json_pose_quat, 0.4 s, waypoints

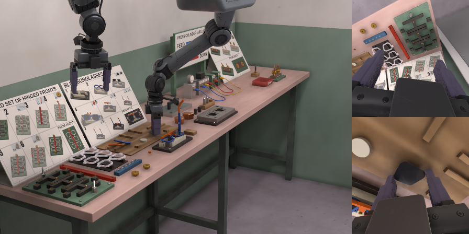R 401 -208 28, 0 0 -100, 69 -72 0, 56. L 249 383 366, 14 -3 -99, 53 84 5, 94. Base. Camera -836 1622 776, 50 -81 -30, -85 -52 -1
{"right": {"position": [0.401, -0.208, 0.028], "rotation": [0.001, 0.928, 0.373, 0.002], "gripper": 0.056}, "left": {"position": [0.249, 0.383, 0.366], "rotation": [0.070, 0.280, 0.958, 0.005], "gripper": 0.094}, "base": [0.000, 0.000, 0.000]}

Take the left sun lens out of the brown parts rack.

{"right": {"position": [0.400, -0.208, 0.022], "rotation": [0.000, 0.927, 0.375, 0.005], "gripper": 0.060}}
